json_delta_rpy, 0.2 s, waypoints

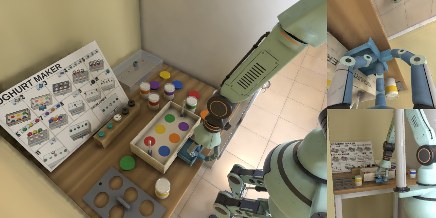R 289 187 863, 1 20 -98, -58 80 15, 27, tips 0 -20 143, 30 14 147, -11 1 139. Base. Camera 221 545 1527, 34 -53 -78, -81 -59 4

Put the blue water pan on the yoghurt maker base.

{"arm": {"position": {"x": 19.1, "y": -0.6, "z": 0.1}, "rotation": {"roll": 0.0, "pitch": -0.1, "yaw": -0.1}, "grip": 0.08, "thumb": {"thumb_x": -1.0, "thumb_y": 8.4, "thumb_z": -3.0}, "index": {"index_x": -17.0, "index_y": -13.0, "index_z": -6.0}, "middle": {"middle_x": 2.8, "middle_y": 4.0, "middle_z": 1.1}}, "base": {"forward": 0.0, "left": 0.1, "turn_left": 0.0}}
